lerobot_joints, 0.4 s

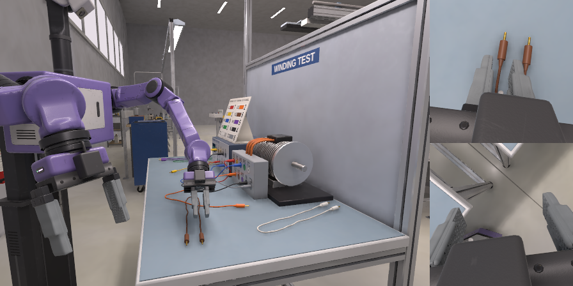R joints 152 99 29 114 -81 -93 65, 471 -475 166, 33 -10 -94, -30 -95 0, 94. L joints 103 -16 27 62 -143 23 78, 575 -162 58, 19 -68 -71, -96 -27 0, 22. Torso joints 769. Base. Camera 708 -796 351, -14 98 -14, 99 14 -1
{"right_j1.pos": 151.8, "right_j2.pos": 99.2, "right_j3.pos": 29.2, "right_j4.pos": 113.5, "right_j5.pos": -81.3, "right_j6.pos": -92.8, "right_j7.pos": 64.7, "right_grip.pos": 100, "left_j1.pos": 102.8, "left_j2.pos": -15.8, "left_j3.pos": 27.4, "left_j4.pos": 62.3, "left_j5.pos": -142.7, "left_j6.pos": 23.3, "left_j7.pos": 77.9, "left_grip.pos": 23, "t1.pos": 768.9, "forward.pos": 0.0, "left.pos": 0.0, "turn_left.pos": 0.0}

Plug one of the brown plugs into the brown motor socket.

{"right_j1.pos": 151.8, "right_j2.pos": 99.2, "right_j3.pos": 29.2, "right_j4.pos": 113.6, "right_j5.pos": -81.3, "right_j6.pos": -92.9, "right_j7.pos": 64.8, "right_grip.pos": 100, "left_j1.pos": 93.2, "left_j2.pos": -23.6, "left_j3.pos": 20.4, "left_j4.pos": 46.8, "left_j5.pos": -144.0, "left_j6.pos": 28.0, "left_j7.pos": 81.7, "left_grip.pos": 23, "t1.pos": 768.9, "forward.pos": -0.1, "left.pos": 0.0, "turn_left.pos": 0.0}
